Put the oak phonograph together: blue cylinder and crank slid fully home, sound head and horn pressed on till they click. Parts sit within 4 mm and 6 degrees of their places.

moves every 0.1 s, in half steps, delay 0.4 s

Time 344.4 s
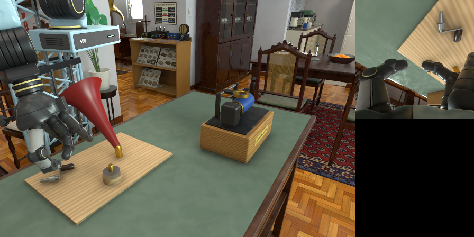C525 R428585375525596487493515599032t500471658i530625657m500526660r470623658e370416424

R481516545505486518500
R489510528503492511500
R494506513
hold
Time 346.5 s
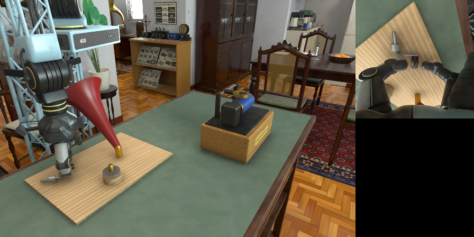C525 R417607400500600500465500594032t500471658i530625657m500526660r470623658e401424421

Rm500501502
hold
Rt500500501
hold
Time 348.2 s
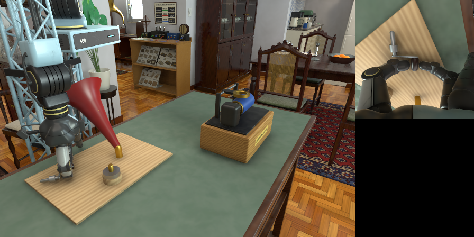C525 R418609400500600500465500594019t500477658i530625657m500519660r470623658e402425420

Rt500504497i500495504m500491495r500498502
Rt500508495i500493506m500486492r500494505
Rt500509495i500493506m500485492r500491507
Rt500510495i500492506m500485492r500491507
Rt500510496i500492506r500493505
Ri500492506m500485493
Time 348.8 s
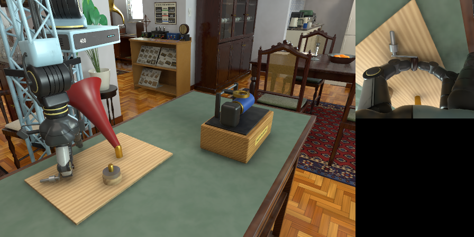C525 R418609400500600500465500594014t500479658i530624658m500516659r470623659e402425420

Ri500492505r500496502
Ri500492505
Ri500492505
Ri500492505m500484491r500499501
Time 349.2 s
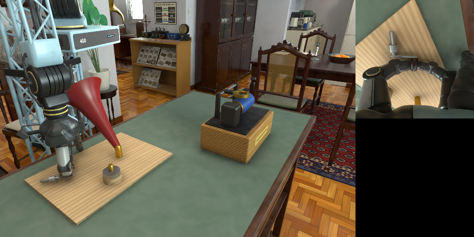C525 R418609400500600500465500594011t500480657i530614665m500515659r470612667e402426420

hold
R500494497
R500482497
R500462497
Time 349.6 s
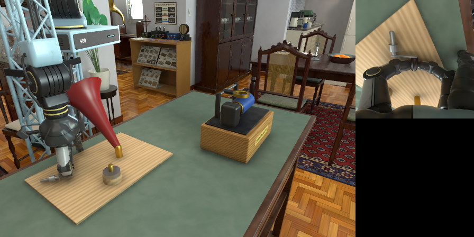C525 R417609400499600501465499594011t500480657i530608670m500515659r470608670e400426420

R507448493497498500500
R531442471497492500500e510466525
R558448450497486500500e518482516
R576454436496482502500e525496509
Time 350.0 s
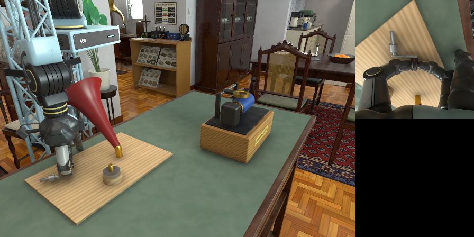C525 R418607400499600501465499594011t500480657i530603673m500515659r470608670e400424420

R577458432496482502500e529504504
R578458433496482502500e533510500
R583460437496482502500e537514498
R589460448493482502500e547514502
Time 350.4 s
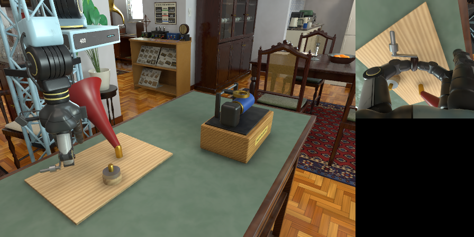C525 R424596394499600499460501592011t500480657i530601674m500515659r470608670e399416425

R594462464493480502500e555514504
R599464492495480503500
R600472517495480503500
R593482549496482504500
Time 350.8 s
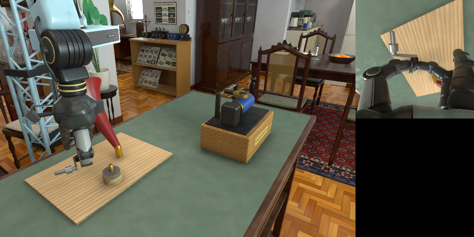C525 R440587381498600496449502586011t500480657i530601674m500515659r470608670e402416426

R581490572496484504500
R567498590497488503500
R558504597497490503500
R550506601499492504500
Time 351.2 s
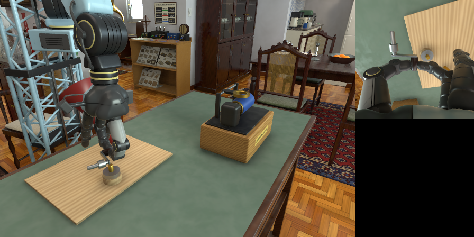C525 R461580377496600492437504578011t500480657i530601674m500515659r470608670e411415429

R547508604499492504500
R547508604500492503500
R547508604500492503500
R545508602500492506500
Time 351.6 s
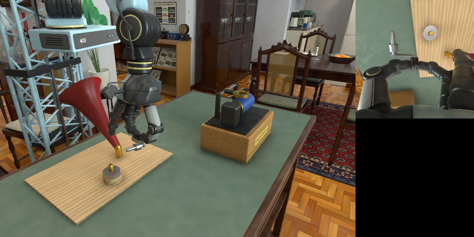C525 R476579394494599490430504571011t500480657i530601674m500515659r470608670e425412438

R545508602500492506500
R548508602500492503500
R545508602500492503500
R546510605500492503500e568520553
